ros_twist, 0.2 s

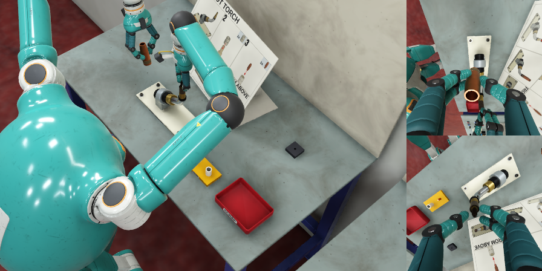R 452 76 1016, 0 0 -100, 42 91 0, 18, tips 0 -18 145, 12 17 146, -12 17 146. L 414 243 1027, 0 -26 -97, 100 0 0, 14, tips 0 16 144, 12 -13 146, -12 -16 146. Base. Camera -132 -826 2233, 35 47 -81, 82 -57 2

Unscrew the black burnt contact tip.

right_twist: {linear: {x: -0.007, y: -0.008, z: 0.003}, angular: {x: -0.02, y: 0.01, z: -1.44}}
right_gripper: {position: 0.018}
right_thumb: {thumb_x: 0.000, thumb_y: 0.000, thumb_z: 0.000}
right_index: {index_x: 0.000, index_y: 0.000, index_z: 0.000}
right_middle: {middle_x: 0.000, middle_y: 0.000, middle_z: 0.000}
left_twist: {linear: {x: 0.000, y: 0.000, z: 0.000}, angular: {x: 0.00, y: 0.00, z: 0.00}}
left_gripper: {position: 0.000}
left_thumb: {thumb_x: 0.000, thumb_y: 0.000, thumb_z: 0.000}
left_index: {index_x: 0.000, index_y: 0.000, index_z: 0.000}
left_middle: {middle_x: 0.000, middle_y: 0.000, middle_z: 0.000}
cmd_vel: {linear: {x: 0.000, y: 0.000}, angular: {z: 0.00}}
